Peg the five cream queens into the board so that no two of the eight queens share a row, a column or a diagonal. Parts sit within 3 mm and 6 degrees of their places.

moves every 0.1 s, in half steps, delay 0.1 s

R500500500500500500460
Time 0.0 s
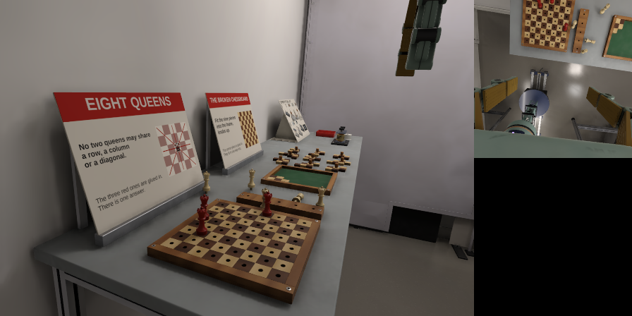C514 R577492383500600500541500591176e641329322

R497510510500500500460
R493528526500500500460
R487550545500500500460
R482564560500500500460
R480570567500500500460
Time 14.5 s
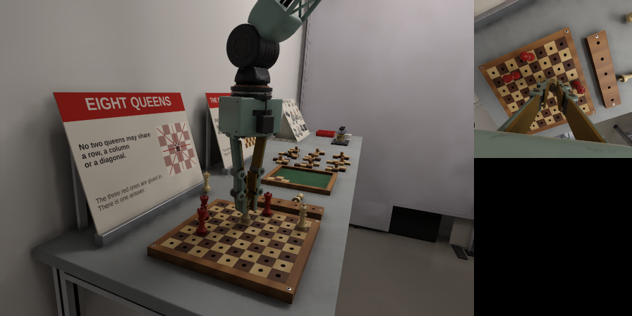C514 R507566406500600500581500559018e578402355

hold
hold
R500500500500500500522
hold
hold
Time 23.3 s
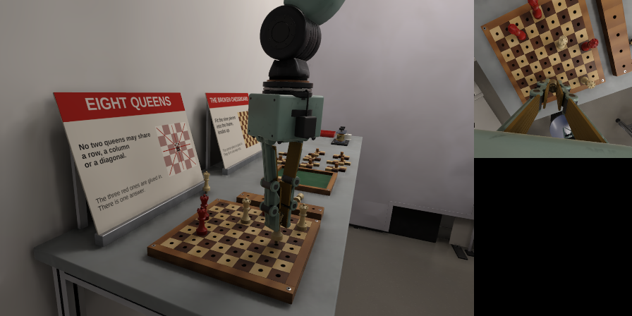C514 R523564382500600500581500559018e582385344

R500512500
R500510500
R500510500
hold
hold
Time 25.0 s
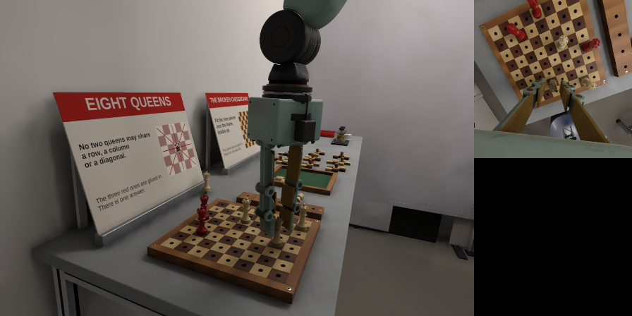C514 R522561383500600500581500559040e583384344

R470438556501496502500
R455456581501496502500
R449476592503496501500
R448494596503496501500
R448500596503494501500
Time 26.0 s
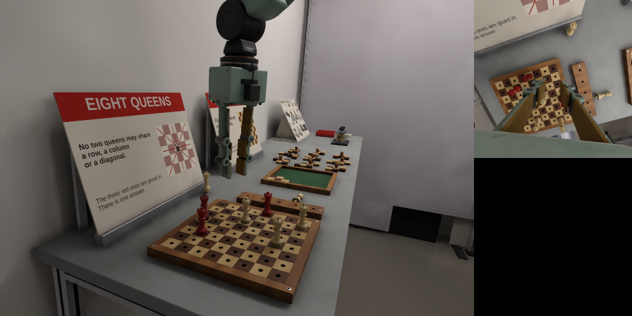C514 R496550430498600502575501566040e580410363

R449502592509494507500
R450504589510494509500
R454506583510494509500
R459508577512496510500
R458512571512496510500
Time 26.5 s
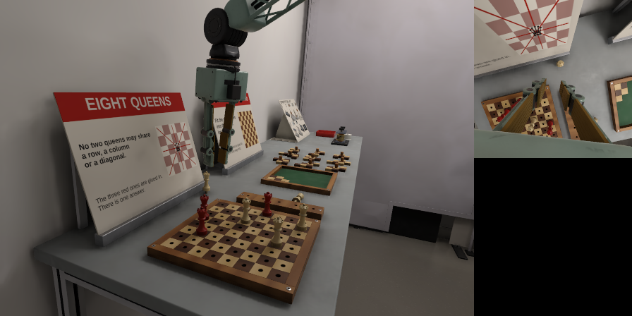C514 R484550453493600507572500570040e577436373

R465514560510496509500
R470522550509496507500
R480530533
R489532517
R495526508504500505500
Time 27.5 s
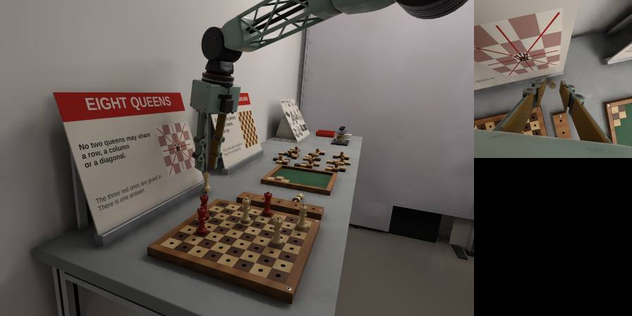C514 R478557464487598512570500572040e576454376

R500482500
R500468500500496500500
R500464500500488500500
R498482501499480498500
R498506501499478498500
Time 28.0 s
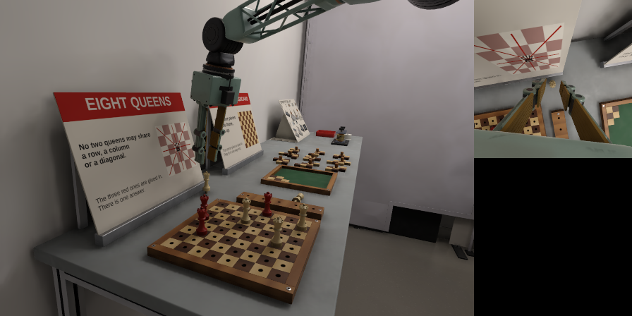C514 R477551464486598511563500578040e576451377

R500524500500482500500
R500530500500490500500
R500524500
R498516501
R500508500
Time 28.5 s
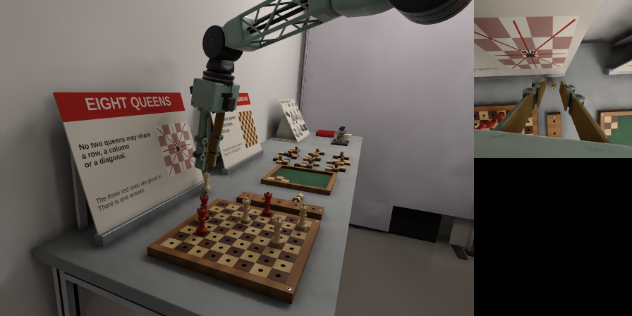C514 R477557464486599510556500583040e576456377

hold
hold
hold
R502524499
R504548499
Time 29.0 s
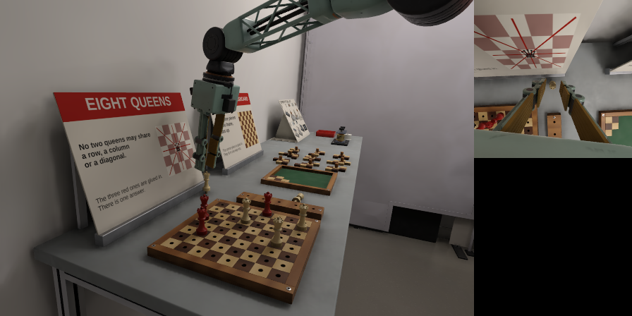C514 R477559464486599510556500583040e576457378

R503554501
R501536502
R500522500
R500516500
R500508500
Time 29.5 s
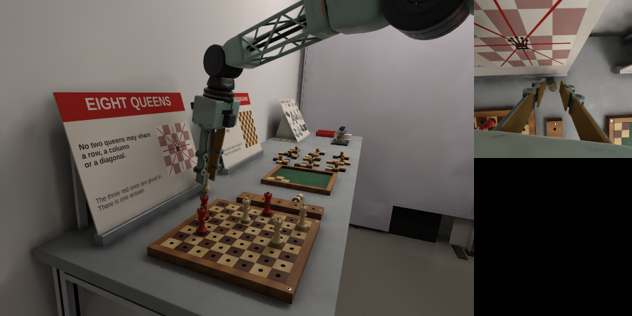C514 R478569464486599510556500583040e576463378

hold
hold
hold
R500500500500500500460
hold
hold
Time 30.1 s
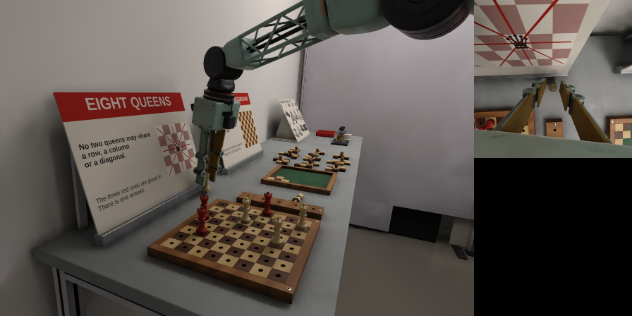C514 R478569464486599510556500583036e576462378

hold
hold
hold
hold
hold
R499480498
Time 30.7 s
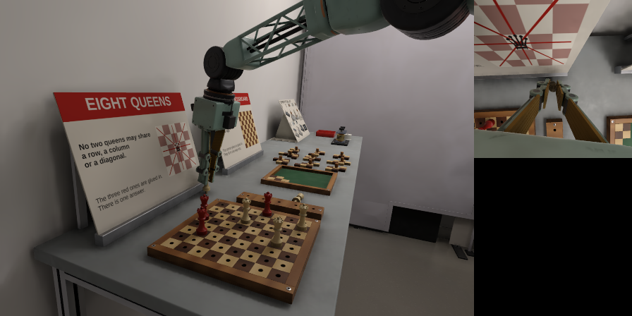C514 R478569464486599510556500583018e576462378

R500462496
R506454483
R509464473
R513470461
R517474453
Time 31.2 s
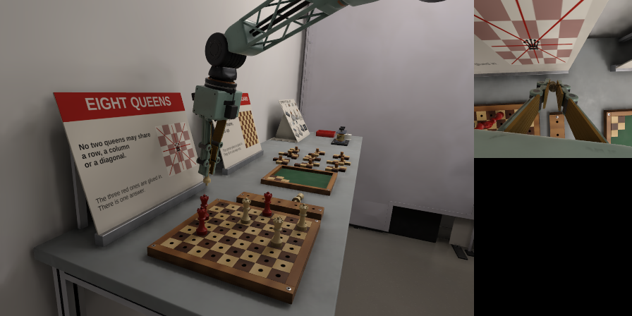C514 R479560459485598511556500583018e577447376

R520480445
R520484439
R523488431
R525490424
R527492419
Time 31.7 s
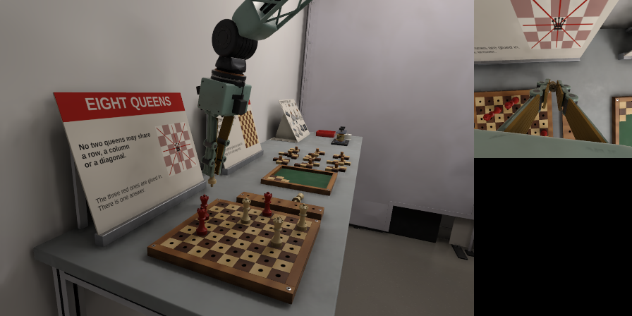C514 R486556440484598511556499583018e579416366

R529492412
R530492408
R531490407
R531492405
R531492405
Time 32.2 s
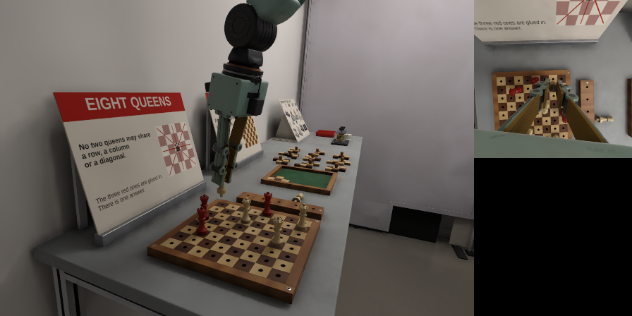C514 R494554415484598512556499583018e581395353

R531492405
R531492405
R531492405
R531494405
R533500405
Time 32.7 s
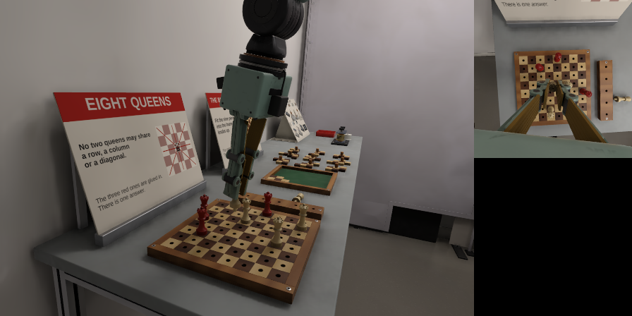C514 R503552389484598512556499583018e583380339

R530508408
R523524425
R519538444
R510542471
R502532489
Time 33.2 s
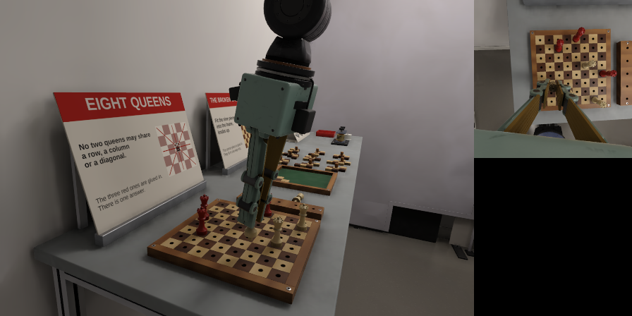C514 R509557371486598511556499583018e581376331

R499518498
R500508500
hold
R500502500
hold
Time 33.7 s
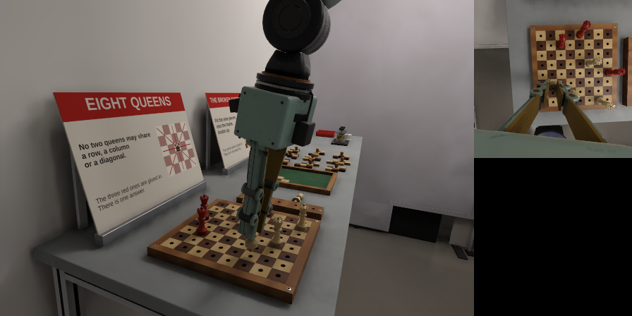C514 R509561370486599510556500583018e579380332

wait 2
R499504503
R499510503
R500512500
R500512500
R500510500
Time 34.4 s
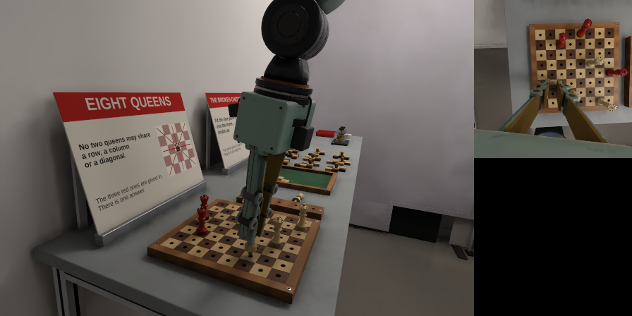C514 R509564371486599510556500583018e578381332

R500512500
R500510500
R500510500
R500510500
hold
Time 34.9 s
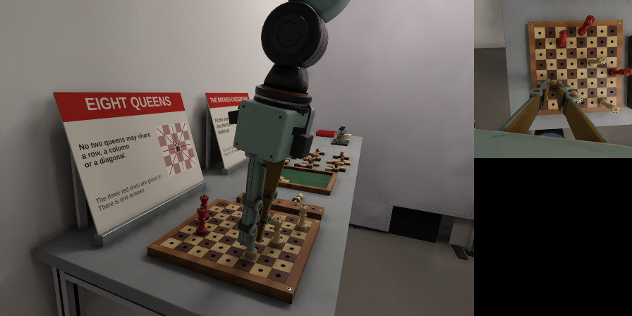C514 R509567371486599510556500583018e577384333

hold
hold
R500502500500500500522
R500500500
hold
hold
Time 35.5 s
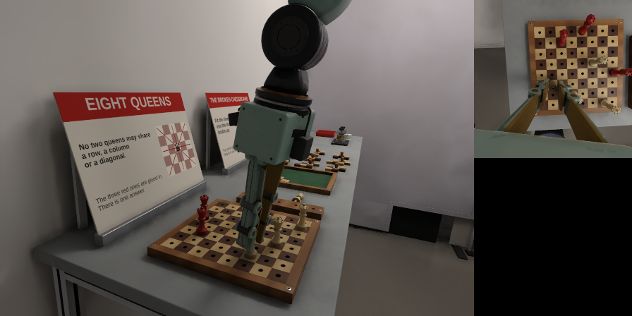C514 R509567371486599510556500583037e577384333

hold
R500486500
R501462502
R501444504499492503500
R505442509498482507500
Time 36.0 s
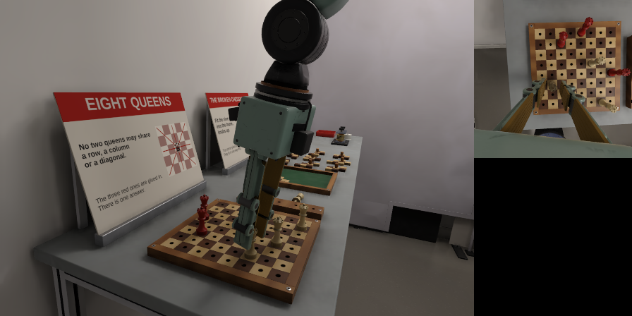C514 R509561371485598510556500583040e580378332

R508452516497478510500
R511458524495478510500
R513466529495480508500
R515476535496480508500
R517484539496480508500
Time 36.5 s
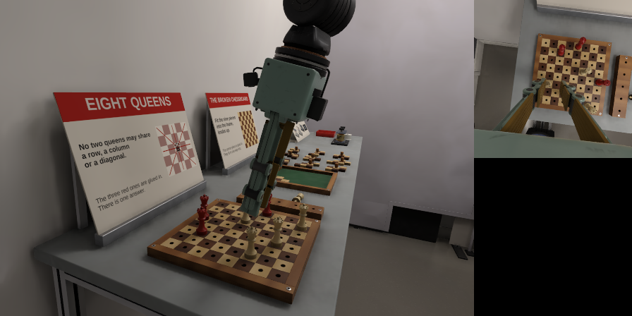C514 R512550376477597505540505592040e589371336

R520490542496480508500
R521496544497478510500
R524502547497476510500
R526506552495474510500
R527508556496472512500
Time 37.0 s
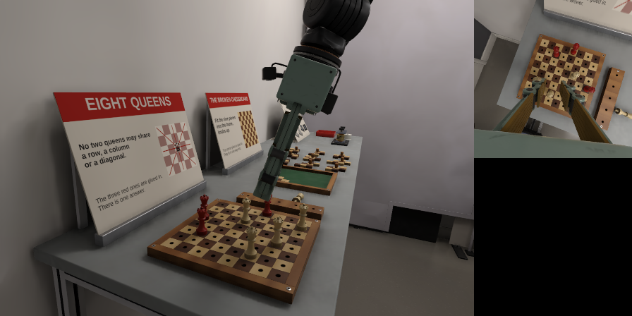C514 R517548387469595497519509598040e597371348

R529512562497470514500
R531514565495470515500
R531514565495468515500
R531514565495468515500
R532512567497468514500
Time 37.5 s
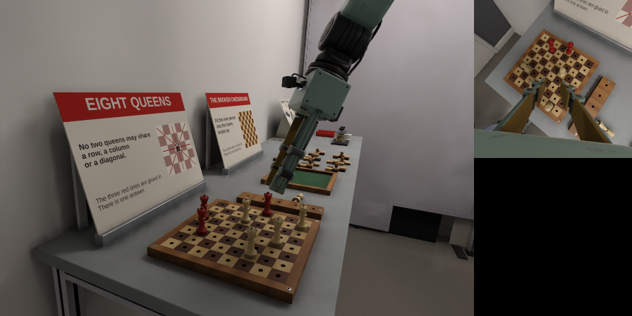C514 R526551406461590482486514598040e608382371

R533512566497468514500
R533512565495468515500
R533514565495470515500
R533516566497470514500
R532516567497468516500
